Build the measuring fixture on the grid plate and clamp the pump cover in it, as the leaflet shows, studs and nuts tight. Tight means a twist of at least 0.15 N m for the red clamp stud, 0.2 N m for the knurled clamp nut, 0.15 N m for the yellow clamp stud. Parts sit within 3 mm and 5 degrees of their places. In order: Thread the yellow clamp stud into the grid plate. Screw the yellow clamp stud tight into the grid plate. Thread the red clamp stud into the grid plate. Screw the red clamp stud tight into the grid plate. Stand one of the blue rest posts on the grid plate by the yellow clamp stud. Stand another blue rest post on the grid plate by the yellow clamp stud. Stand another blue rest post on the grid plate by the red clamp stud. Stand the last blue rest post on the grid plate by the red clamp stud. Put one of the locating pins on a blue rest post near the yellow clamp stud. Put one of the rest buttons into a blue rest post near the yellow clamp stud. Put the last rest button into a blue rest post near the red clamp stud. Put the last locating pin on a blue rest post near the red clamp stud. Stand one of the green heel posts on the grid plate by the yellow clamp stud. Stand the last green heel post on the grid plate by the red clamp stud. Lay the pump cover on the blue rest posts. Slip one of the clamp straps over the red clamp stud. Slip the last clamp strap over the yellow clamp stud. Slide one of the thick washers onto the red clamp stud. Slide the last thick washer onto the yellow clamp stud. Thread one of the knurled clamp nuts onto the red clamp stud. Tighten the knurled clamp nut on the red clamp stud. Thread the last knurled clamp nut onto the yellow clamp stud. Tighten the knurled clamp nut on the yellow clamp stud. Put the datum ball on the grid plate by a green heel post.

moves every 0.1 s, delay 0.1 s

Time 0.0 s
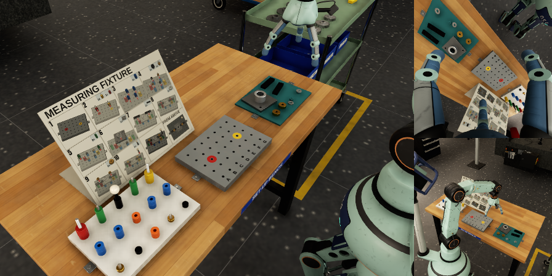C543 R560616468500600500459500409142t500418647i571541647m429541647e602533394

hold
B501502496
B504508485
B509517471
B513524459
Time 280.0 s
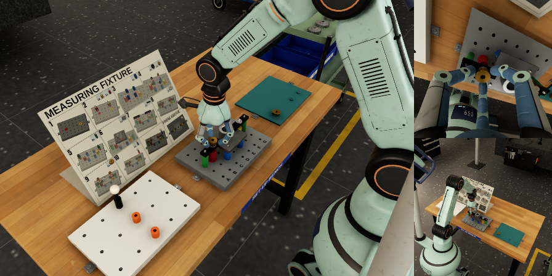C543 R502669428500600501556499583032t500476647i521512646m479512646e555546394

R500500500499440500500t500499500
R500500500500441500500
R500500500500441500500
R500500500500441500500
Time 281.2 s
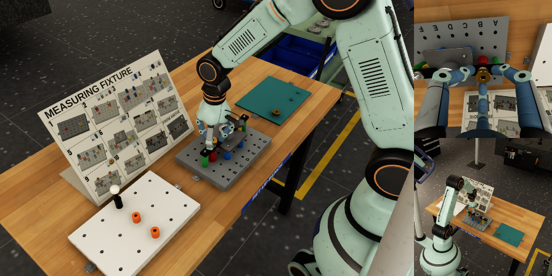C543 R502669428500600500413500450035t500475647i522513646m478513646e555546394

R500500500501440500500
R500500500500441499500
R500500500500440499500
R500501500500441500500
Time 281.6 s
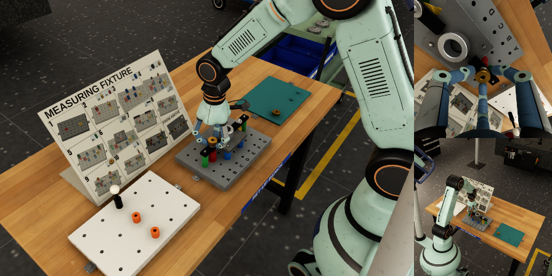C543 R502669428500600500485500401035t500475647i522513646m478513646e555546394

R500500500500441500500
R500500500500441500500
R500500500500445500500
R500500500500466500500
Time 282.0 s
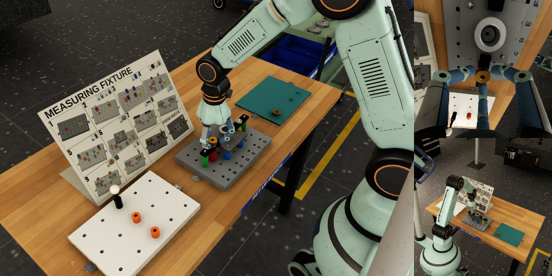C543 R502669428500600500559500419035t500475647i522513646m478513646e555546394

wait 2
R500500500500500500500
hold
Rt500505500i497498500m504498500
hold
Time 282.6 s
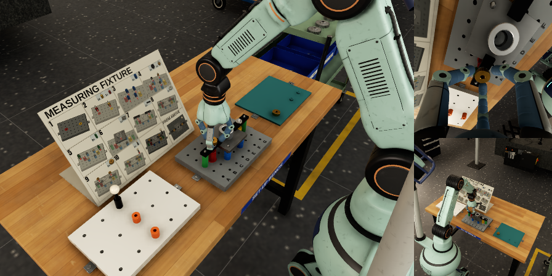C543 R502669428500600500574500433034t500476647i522513646m478512646e555546394

Rt500505500m504498500
R501501500t500501500i497498500m504498500
R501501500500502500500i497498500m504498500
R501501500500508500500i497498500m500501500
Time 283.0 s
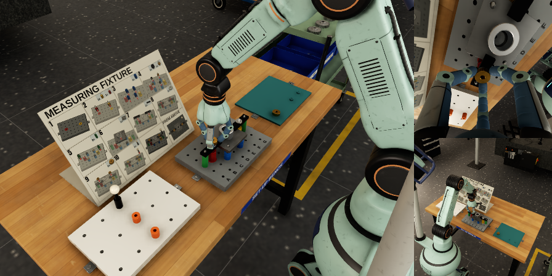C543 R502669428500600500574500433027t500478647i519511646m482510647e555546394

R500500500500517500500i496498501m499500500
R500500500500535500500t500504498i497499499m504497498
R500500500500551500500t500510496i491496495m512492494
R500500500500558500500t500513495i486493492m517489492
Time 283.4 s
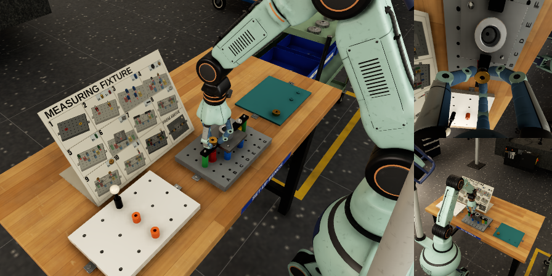C543 R502669428500600500543500410025t500479647i517509647m482511647e555546394

R500500500500560500500t500513494i485492491m517488490
R500499500500560500500t500514494i484492491m518487490
R500499500500560500500t500515493i483491490m519487488
R501500500500560500500
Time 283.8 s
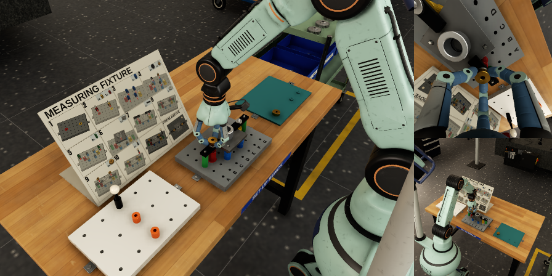C543 R502669428500600500457500410022t500480646i516509646m483511646e555546394

R501500501500561500500m519486489
R501499501500560500500
R501499500500560500500
R501500500500559500500
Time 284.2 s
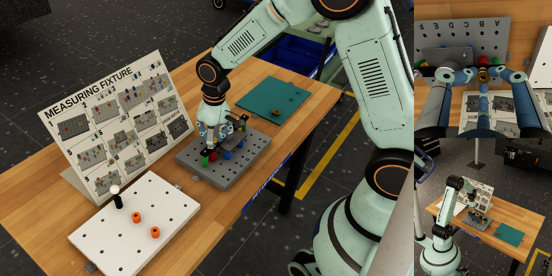C543 R502669428500600500403500478022t500481646i516509646m484511646e555546394

R501500500500559500500t500513494i482492490m518485489
R501500500500559500500
R501500500500560500500
R501500500500560500500
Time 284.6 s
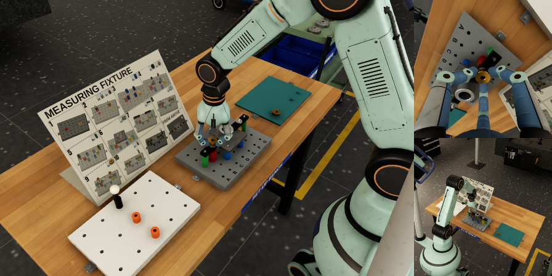C543 R502669428500600500422500562022t500481646i516509646m484511646e554546394

R501500500500559500500
R501499500500559500500
R502499500500560501500
R502500500500559501500
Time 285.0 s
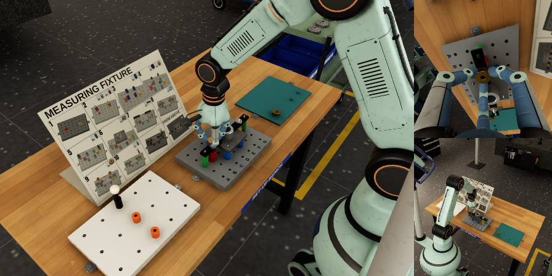C543 R502669428500600500498500600022t500481646i516509646m484511646e554546394

R501500499500560500500
R501500499500559500500
R501500499500560500500i481493490m517485489
R501500499500560500500
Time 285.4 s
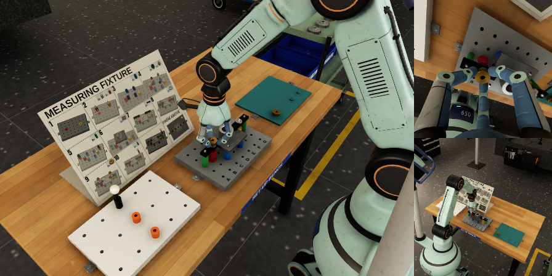C543 R502669428500600500577500564022t500480646i517509646m484510646e554546394

R501500499500560500500
R501500499500560500500
R501500499500555500500
R501500499500534500500
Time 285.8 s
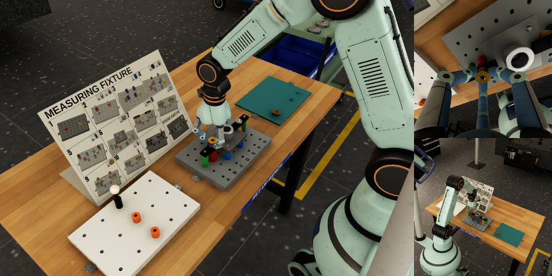C543 R502669428500600500598500480022t500480646i516509646m484510646e555546394

hold
hold
hold
R500500500500493500500t500508497i490496496m509493495
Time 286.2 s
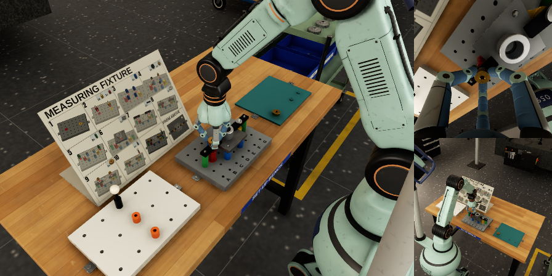C543 R502669428500600500592500461022t500480646i516509646m483509646e555546394

R500500500500483500500t500501500i499500500m501500500
R500500499500467500500t500498500i502501500m499501500
R500500499500452499500t500496500i504502500m497502500
R500500500500445499500t500496499
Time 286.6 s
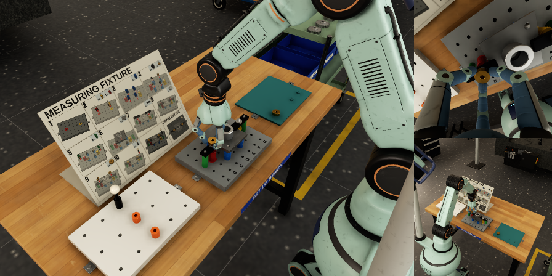C543 R502669428500600500600500495026t500477647i517511646m482510647e555546394

R500500500500444500500
R500500500500444500500t500499500i502500500m498502500
R500500500500444500500i502501500
R499500500499445500500m498501500
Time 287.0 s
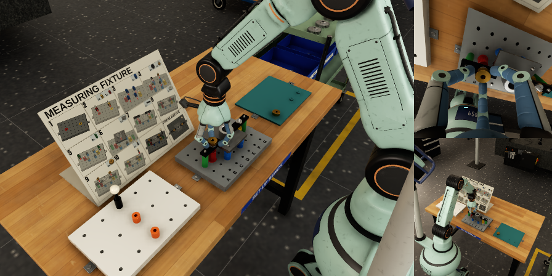C543 R502669428500600501562499578033t500475646i521512646m479512647e554546394

R500500500499443500500
R500500500500443500500
R500500500500443500500i501500501
R500500500500444500500
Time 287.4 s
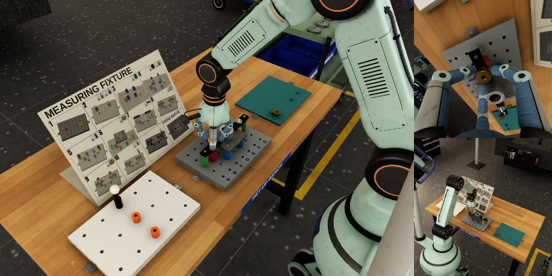C543 R502669428500600500493500600034t500475647i521513646m478512647e554546394

R500500500500444500500
R500500500500444500500
R499500500500443500500
R500500501500443500500
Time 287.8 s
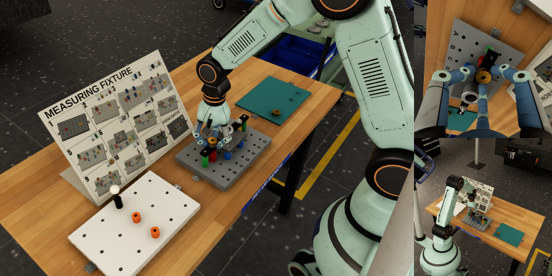C543 R502669428500600500415500553035t500475647i522513647m477512647e555546394

R500500500500444500500
R500500500500444500500
R500500500500444499500
R500500500500444499500
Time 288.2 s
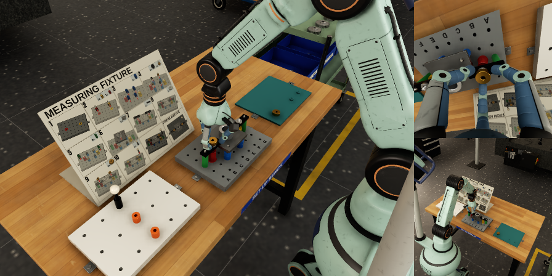C543 R502669428500600500404500472035t500475647i522513647m477512647e554546394

R500500500500443500500
R500500500500443500500
R500500500500443500500
R500500500500444500500
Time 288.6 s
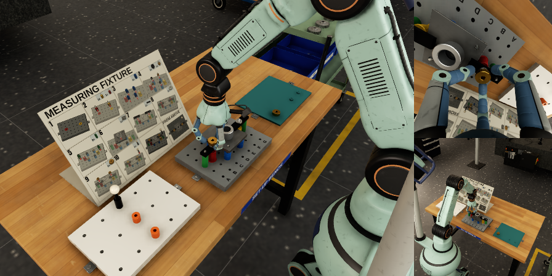C543 R502669428500600500449500414035t500475647i522513647m477512647e554546394

R500500500500448500500
R500500500500468500500
hold
hold
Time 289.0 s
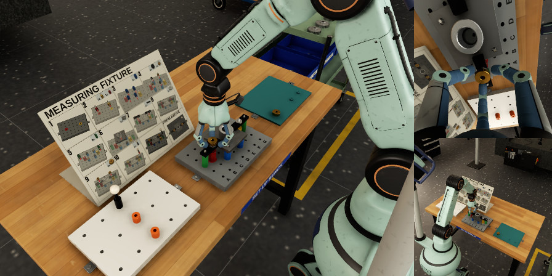C543 R502669428500600500507500400035t500475647i522513647m477512647e554546394

R500500500500500500500
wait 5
R500501500
hold
hold
hold
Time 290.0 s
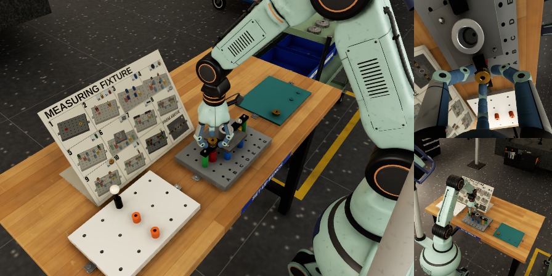C543 R502670428500600500507500400035t500475647i522513647m477512647e554546394

Rt500505500i495497500m505498500
hold
R500499500t500505500i495497500m505498500
R500499500500502500500t500501500i495497500m505497500
R500500500500507500500t500501499i498499499m502499499
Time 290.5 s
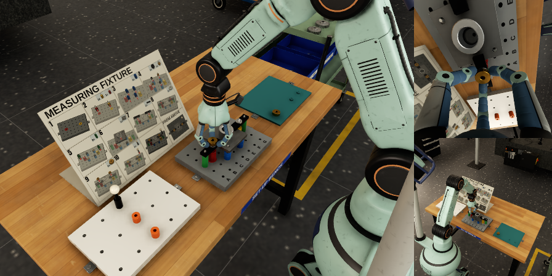C543 R502669428500600500506500400026t500478647i518510648m482511647e554546394

R500500500500516500500t500510495i487493493m512493493
R500500500500532500500t500520491i476487485m523486486
R500500500500546500500t500525487i470484478m529482479
R500499500500552500500i470485479
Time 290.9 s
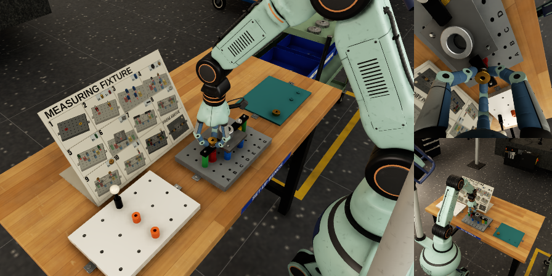C543 R502670428500600500462500408022t500481646i516508646m484512646e554546394

R500499500500554500500m527480480
R500499500500554500500
R500499501500555500500
R500499501500555500500
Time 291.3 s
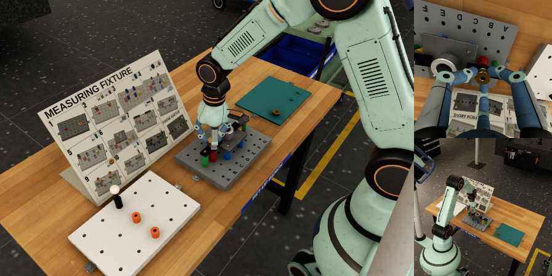C543 R502670428500600500411500454022t500481646i516508646m484512646e554546394

R500499500500555500500i471486480m526479480
R500499500500555500500
R501499501500554500500
R501499501500554500500
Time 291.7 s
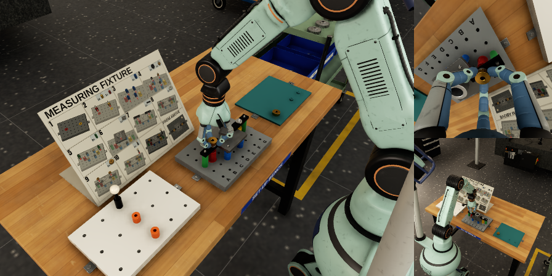C543 R502670428500600500406500534022t500481646i516509646m484512646e554546394

R501499500500554500500
R501499500500555500500m526478479
R501499500500554500500
R501499500500554500500
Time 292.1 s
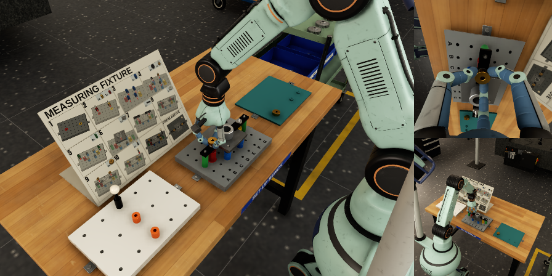C543 R502670428500600500460500592022t500481646i516509646m484512646e554546394

R501499500500553500500
R501499499500544500500
R501499499500535500500i471486480m525477479
R501499499500531500500
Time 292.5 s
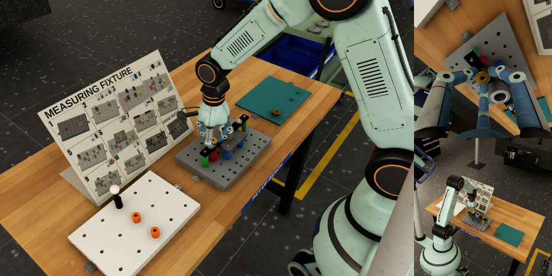C543 R502670428500600500530500595022t500481646i516508646m484512646e554546394

R501499499500530500500
R501499499500530500500i469489480m525478480
R500499499500529500500
R500499499500530500500
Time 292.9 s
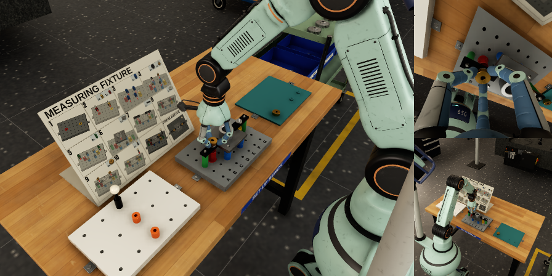C543 R502670428500600500573500569021t500481646i517507646m484510646e554546394

R500499499500530500500
R500499499500530500500
R500499499500529500500i468490480
R500499499500522500500
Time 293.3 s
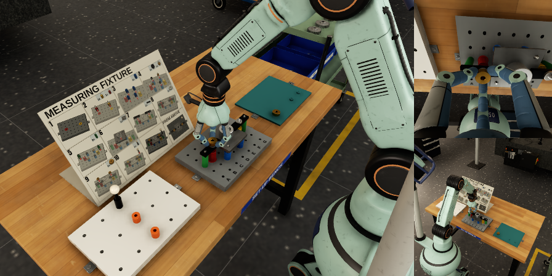C543 R502670428500600500593500536021t500481646i517507646m484510646e554546394

R500499499500515500500
R500499500500511500500
R500499500500510500500i467491479
R500500499500510500500
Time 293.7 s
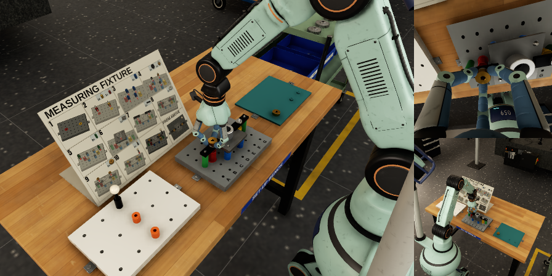C543 R502670428500600500599500513021t500481646i517507646m484510646e554546394

R500500499500510500500
R500499500500511500500
R500499500500511500500
R500499500500510500500
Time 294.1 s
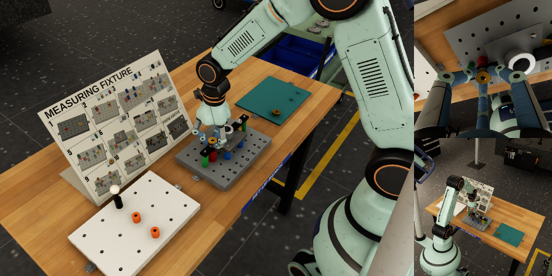C543 R502670428500600500600500498021t500481646i517507646m484510646e554546394

R500500500500510500500i466492479
R500500500500511500500
R500499500500511500500
R500499500500511500500
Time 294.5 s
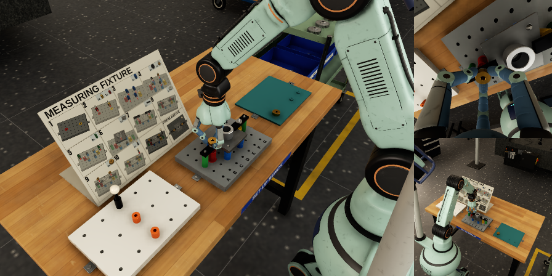C543 R502670428500600500599500485021t500481646i517507646m484510646e554546394

R500500500500511500500
R500500499500511500500
R500499499500510500500i466493479m524477480
R500499500500511500500
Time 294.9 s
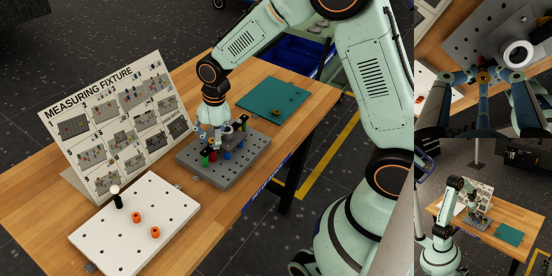C543 R502670428500600500595500469021t500481646i517508646m484510646e554546394

R500500500500510500500
R500500500500496500500
hold
hold
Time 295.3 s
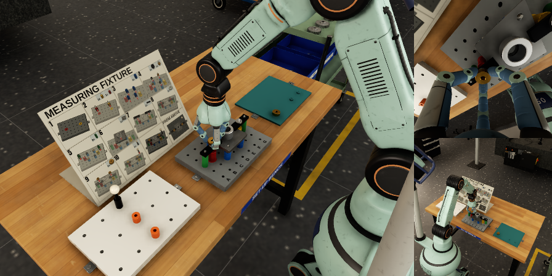C543 R502670428500600500595500470021t500481646i515510646m483509646e554546394

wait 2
R500499499t500512495i483493492m514489492
R500498499t500501500i500499500m501500500
Rt500498500i502501500m498501500
R500496500t500496500i503502500m496501500
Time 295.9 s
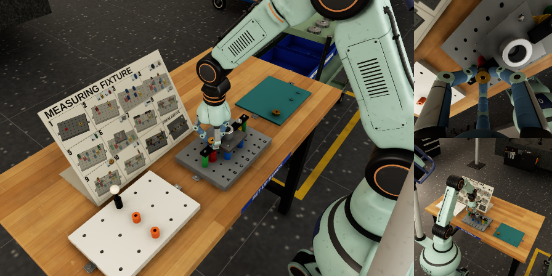C543 R502670428500600500595500469024t500480647i517511647m483511646e554546394

R502488502t500492499i507505499m493503499
R507481506500499500500t500492500i508504499m493504500
R518482517500490500500t500495500i506502500
R528487527500479500500m498502501
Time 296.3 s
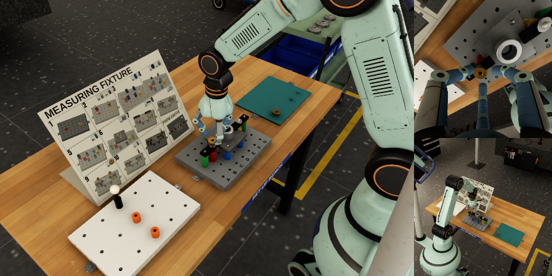C543 R506663431500600500597500475041t500471646i524515646m475514646e559543393

R531494532500468500500
R530501530500460500500
R528505528500456499500
R526507525501456499500
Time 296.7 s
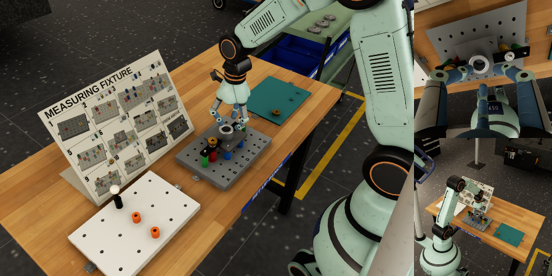C543 R518662443499600499598501522042t500471646i525515647m475515647e564542396

R523507524501456500500
R522506523500456500500
R522506523500456500500
R522507523501455500500
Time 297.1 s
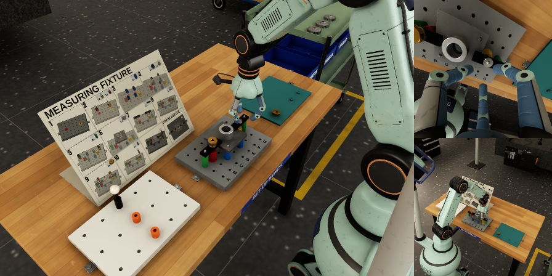C543 R529665454500600499557501582042t500471646i525515647m475515647e566544402

R521506522501456500500
R522506521501456500500
R522506521501456500500
R523506523501455499500
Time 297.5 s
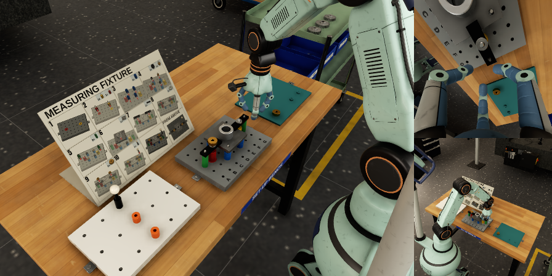C543 R539668464499600500494500600042t500471646i525515647m475515647e568546407

R524507524500456499500
R525508526500456500500
R527509528500456500500
R530511531501458500500
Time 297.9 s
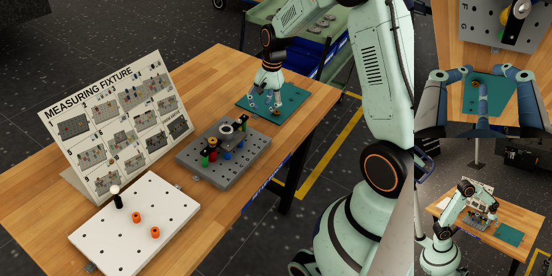C543 R550671475499600499434500575042t500471646i525515647m475515647e571550415

R532518532501470500500
R530524530501484499500
R521528522501493499500
R510526511
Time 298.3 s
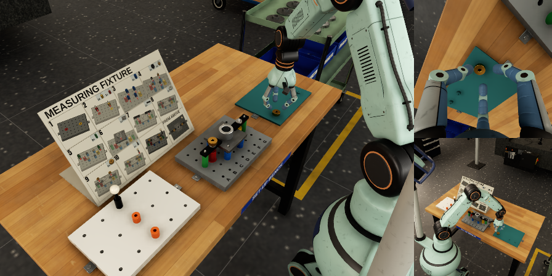C543 R563681487500600500414500551042t500471646i525515647m475515647e575557426

R503518503
R501508500
R500502499500500500500
R500501500
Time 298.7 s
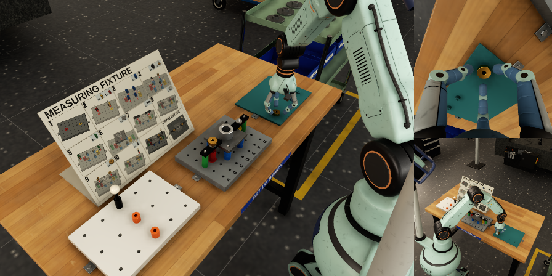C543 R564686488500600500414500551042t500471646i525515647m475515647e574560429

hold
hold
hold
R499506500
R498511500
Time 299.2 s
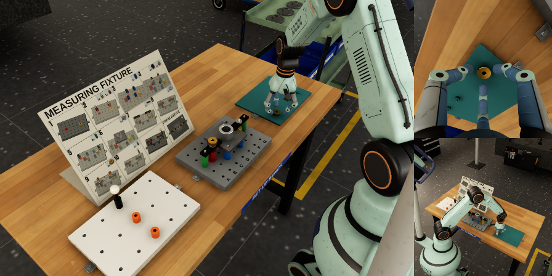C543 R564687488500600500414500551042t500471646i525515647m475515647e574561430

R498510500
R499506500
hold
hold
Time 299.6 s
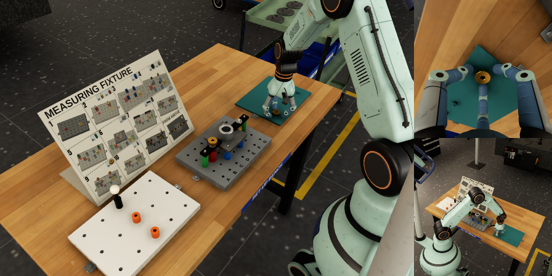C543 R563690488500600500414500551042t500471646i525515647m475515647e574562431

hold
Rt500504500i496498500m504497500
hold
Rt500504500i496498500m504497500
Rt500504500i496497500m504497500
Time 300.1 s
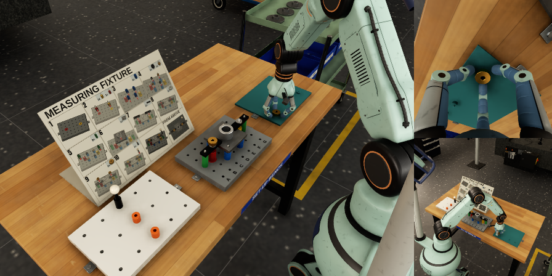C543 R563690488500600500414500551034t500475646i522513647m478512647e574562431

Rt500504500i496497500m504498500
Rt500504500i496497500m504498500
Rt500504500i496498500m504498500
Rt500499500i498499500m501500500
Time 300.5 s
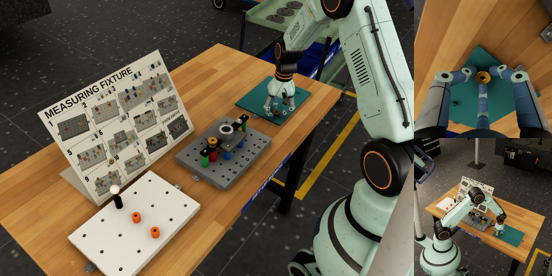C543 R563690488500600500414500551027t500479647i519510647m481511647e574562431

Rt500504498i494497497m506496497
Rt500509496i488493494m512493494
Rt500513494i484491491m517490491
hold
Rm515491492
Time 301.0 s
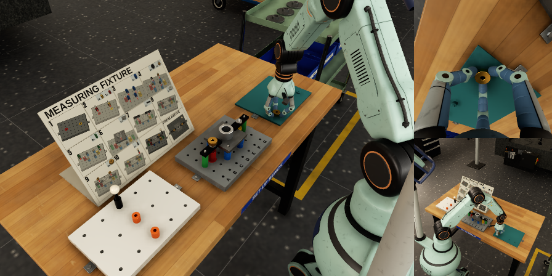C543 R563690488500600500414500551023t500480646i517509646m483510646e574562431

Rt500511495
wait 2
R500499500
R500494500
R498486499
R493474494500496500500
